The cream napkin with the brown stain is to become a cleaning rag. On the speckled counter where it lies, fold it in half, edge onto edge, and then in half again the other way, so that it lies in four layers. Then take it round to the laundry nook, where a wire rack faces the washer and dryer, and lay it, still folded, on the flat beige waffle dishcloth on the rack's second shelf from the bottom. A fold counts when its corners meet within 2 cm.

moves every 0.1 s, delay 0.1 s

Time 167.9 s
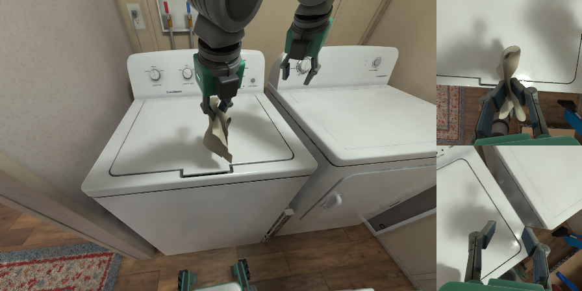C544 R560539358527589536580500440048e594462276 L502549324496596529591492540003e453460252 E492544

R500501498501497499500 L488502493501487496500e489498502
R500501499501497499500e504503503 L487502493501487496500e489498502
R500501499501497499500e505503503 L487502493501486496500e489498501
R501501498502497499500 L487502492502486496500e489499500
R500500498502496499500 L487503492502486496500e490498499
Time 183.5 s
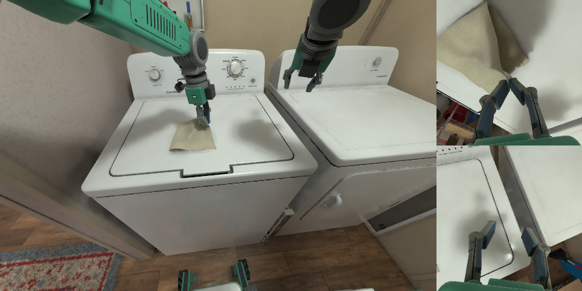C544 R562544356523583551591500459048e600461271 L493577357513599496533500594003e449491288 E492544

R499498499500501500500 L495491498499508498500
R499499499500502501500 L492486497498512497500
R498499499499502501500 L490485496498514497500
R498499498499502501500 L490486496498514497500
R497499499499503501500 L491486497498515497500
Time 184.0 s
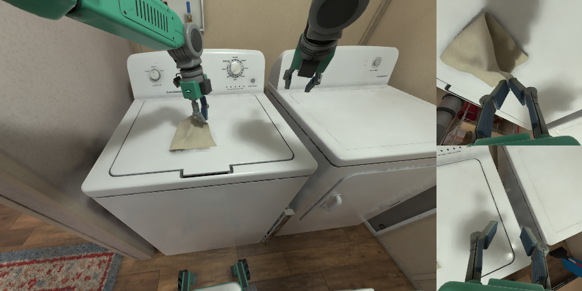C544 R562544356523584549590501457043e600461271 L490572356515598491547500588003e445490288 E492544

R497499499499503502500 L491487497498515498500
R497499499499503502500 L491489497498515498500
R498499499498504502500 L491489497499515498500
R497500499498504502500 L490489497499515499500
R496500499498504502500 L490491497499515499500
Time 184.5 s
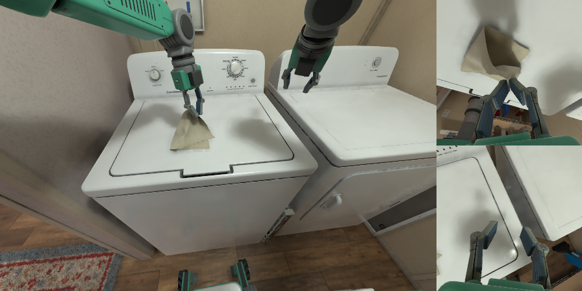C544 R561545356523586546588502452043e599462273 L486566355516597484570500571003e440491290 E492544

R495499499499505502500 L490492497499515499500
R494500499498505502500 L490492497500515499500
R493501499498506503500 L490492496500516499500
R491501499497507504500 L490492497499516500500
R489500500497507504500 L490493498499516500500
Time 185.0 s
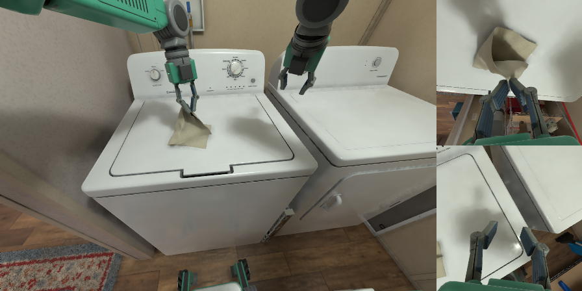C544 R558546356523589540583504444043e597462275 L481562354513597479588499548003e437492290 E492544

R488501501497507504500 L490494498500516500500
R487502500497508504500 L489494497500516501500
R486502500497509504500 L489494497500517501500
R485503501496509504500 L489494497499517500500
R484503501496509505500 L489495498499516500500
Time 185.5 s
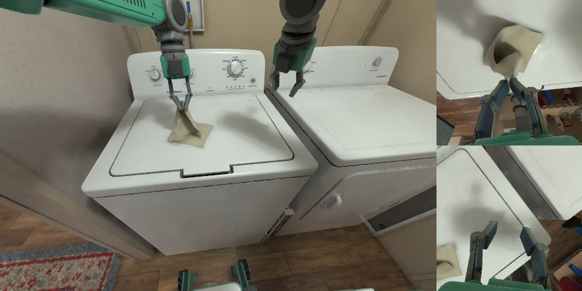C544 R552547357521592532573507432043e592464280 L476559354505597475598500519003e436493291 E492544

R483504501497509505500 L489497498500516500500
R482504501497509505500 L489498498500516500500
R480505501496509504500 L489498498501516500500
R478506502496509504500 L488499498501516500500e494504502
R475509503497509505500 L488499498501516500500
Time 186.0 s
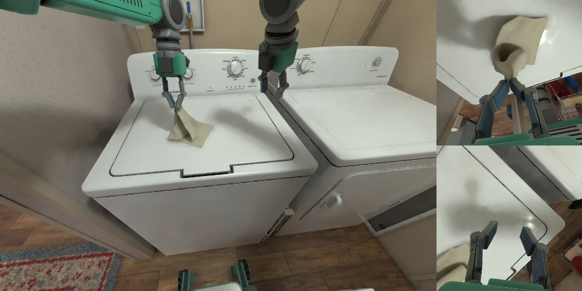C544 R543550358518596521559507420043e585467286 L470558354497597475599500489003e435493291 E492544

R473511503497509505500 L488499498501516499500
R470512503496510505500 L488498499502516499500
R467514503496510506500e480519522 L488500499502516499500
R464515504496510506500e479521522 L488500499502516499500
R463517505496510505500 L488501499503516499500
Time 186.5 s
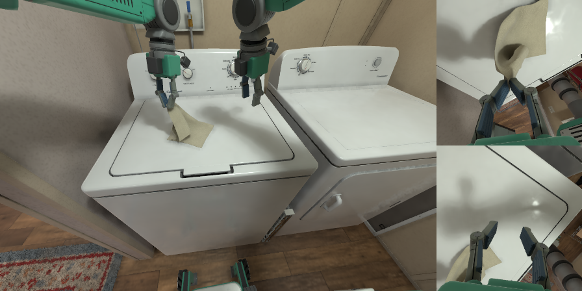C544 R528557361512599511543505410043e575473295 L464558354491597479591499460003e430491290 E492544

R461517505496510505500 L488501499503516499500
R460518505496511506500 L487501499503516498500
R458519505497511506500 L487502499503516498500
R464517504497509505500 L489502499503513499500
R480508502499505503500 L494500499502507499500
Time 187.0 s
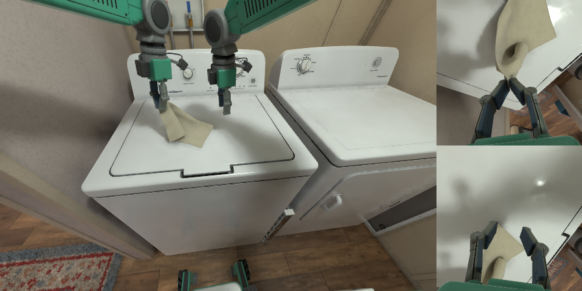C544 R507568364503600502523501403043e560486304 L458560354489599487575500434003e423488287 E492544

hold
R502498498
R502498498500500501500
L501499499
hold
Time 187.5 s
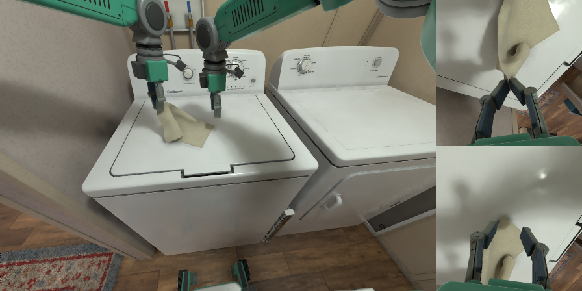C544 R502570365500600500519500402043e558489306 L457560354489599489571500429003e422488287 E492544

R501499499 L502499499
hold
hold
hold
hold
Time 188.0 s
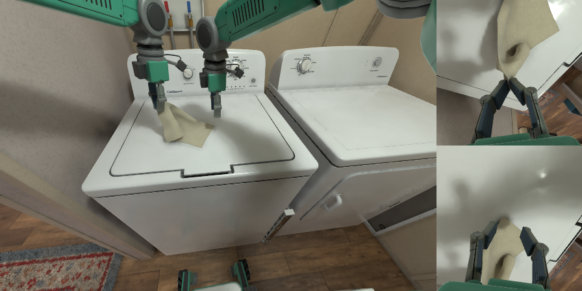C544 R502570365500600500519500402043e558489306 L457560354489599489571500429003e422488287 E492544

R498499500500507500496
R496499502500515500500
R495500503500517500500
R495500502500516500500
R496501502501515500500
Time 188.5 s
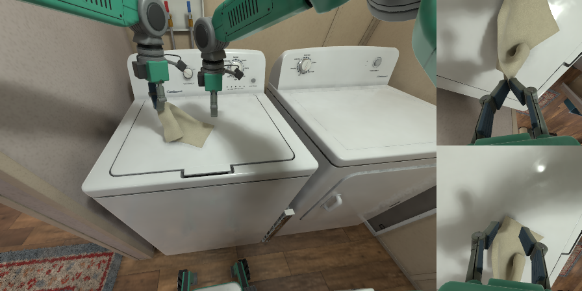C544 R500571366500600500499500400039e555490306 L457560354489599489571500429003e422488287 E492544

R496501501501514500500
R496502501500512500500
R497503501500511500500
R498504501500509500500
R498505501500508500500
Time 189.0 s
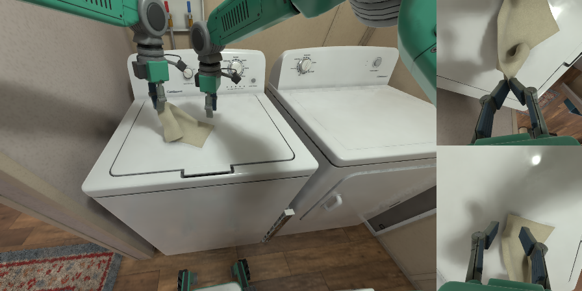C544 R498573368500600500475500403039e551491305 L457561354489599489571500429003e422488287 E492544

R499506500500507500500
R499506500501505500500
R500507499501503500500
R500509499500502500500
R501518499
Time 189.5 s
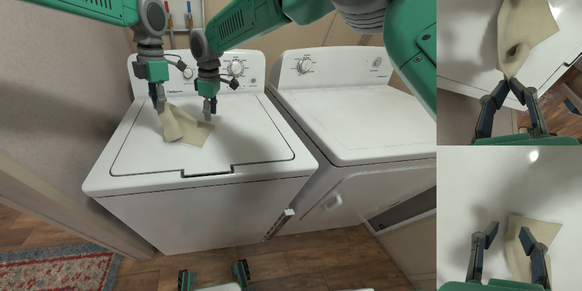C544 R497577368501600500466500406039e548493306 L457560354489599489571500429003e422488287 E492544

R501526499
R501523499
R500514499
R500507498
R501504498
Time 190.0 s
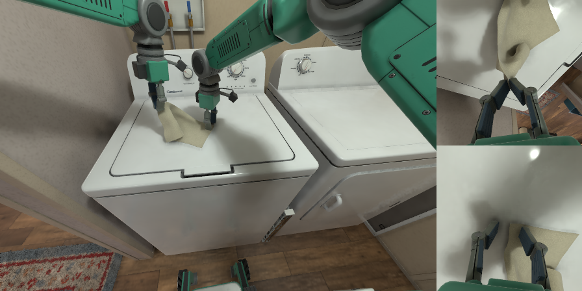C544 R497588368501600500465500406039e547498308 L457561354489599489571500429003e422488287 E492544

hold
R501503499
hold
hold
R502501499500500500486
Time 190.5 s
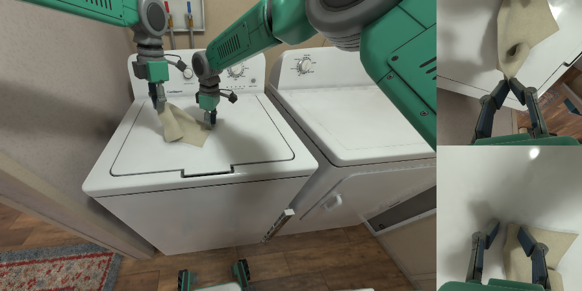C544 R497588368500600500465500406037e547499309 L457560354489599489571500429003e422488287 E492544

R501501499500500500473
R500500497
R500501494501500500463
R499500492
R499500492e501502502
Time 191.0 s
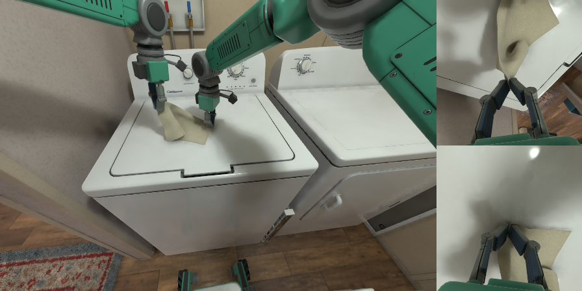C544 R496588367500600500465500406004e547498308 L457561354489599489571500429003e422488287 E492544

R498500493
R499500495
hold
hold
R501499498
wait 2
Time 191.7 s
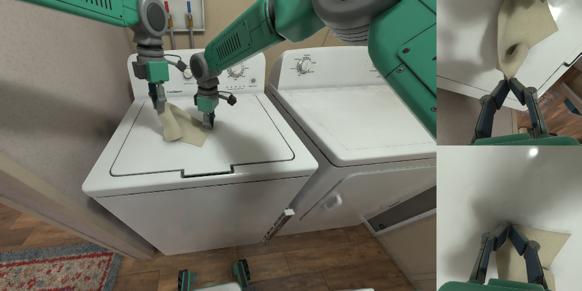C544 R496588365500600500465500406004e548497308 L457561354489599489571500429003e422488287 E492544

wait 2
R502490499500496500500 L501497499500503500500
R503480499500492500500 L501496499501506500500
R505474499500490500500 L501495499501507499500
R506475499500490500500 L502495499501508499500
R507477500500491500500 L502495500501508499500e496505503
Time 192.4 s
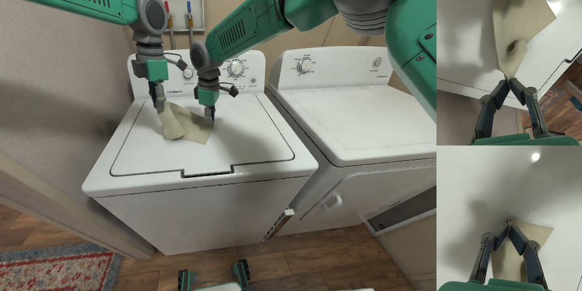C544 R497580365500600500476500403003e550494307 L457560354489599491565500424003e422487286 E492544

R509478500500492500500 L502496501501509499500
R510479501500492500500 L502496501501509498500
R512479500500492500500 L503496501501510498500
R514480501500492500500 L504496502501511498500
R516481501500492500500 L506496503501511497500
